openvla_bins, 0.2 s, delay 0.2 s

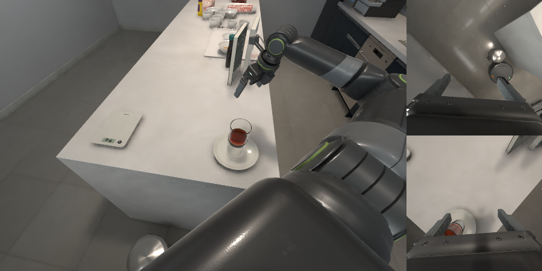R 176 -181 661, -20 38 90, 82 -44 37, 110. L -763 179 54, 0 64 77, 82 -44 37, 110. Camera 637, 0 -64 -77

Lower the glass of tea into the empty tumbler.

done
